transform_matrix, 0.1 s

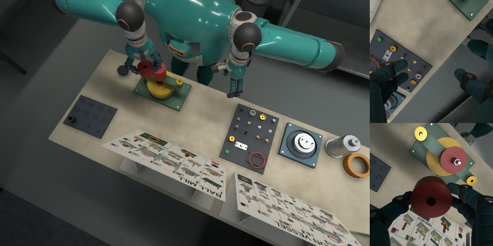R 399 -36 264, 0 0 -100, -67 74 0, 49, tips 0 -34 145, 12 31 146, -12 32 147. L 324 265 243, 0 0 -100, -83 -56 0, 73, tips 0 46 145, 12 -45 146, -12 -45 146. Base. Camera 756 271 917, -31 -13 -94, -39 92 0
right matrix: -0.745 -0.667 0.002 0.399 -0.667 0.745 0.001 -0.036 -0.002 -0.001 -1.000 0.264; gripper: 0.049; thumb: 0.000 -0.034 0.145; index: 0.012 0.031 0.146; middle: -0.012 0.032 0.147
left matrix: 0.559 -0.829 -0.002 0.324 -0.829 -0.559 -0.001 0.265 0.000 0.003 -1.000 0.243; gripper: 0.073; thumb: 0.000 0.046 0.145; index: 0.012 -0.045 0.146; middle: -0.012 -0.045 0.146
base: 0.000 0.000 0.000

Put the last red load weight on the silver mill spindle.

right matrix: -0.744 -0.669 0.001 0.386 -0.669 0.744 0.003 -0.020 -0.003 0.001 -1.000 0.264; gripper: 0.034; thumb: 0.000 -0.010 0.138; index: 0.012 0.012 0.141; middle: -0.012 0.011 0.141
left matrix: 0.559 -0.829 -0.003 0.324 -0.829 -0.559 -0.002 0.265 0.000 0.003 -1.000 0.243; gripper: 0.074; middle: -0.012 -0.046 0.146
